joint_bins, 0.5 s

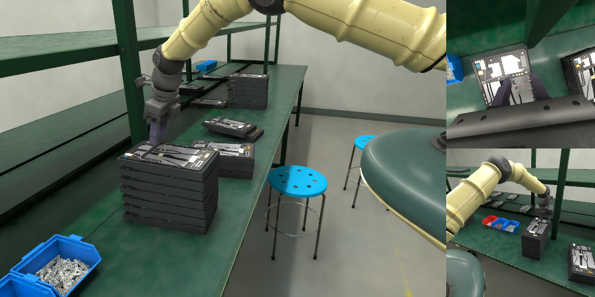R joints -46 63 -23 66 31 41 152, 621 399 973, 21 15 -96, 71 -71 5, 41. Torso joints 779. Camera -134 579 1286, 81 -41 -42, -45 -89 0

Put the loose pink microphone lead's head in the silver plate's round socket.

143 125 149 127 122 131 78 85 128
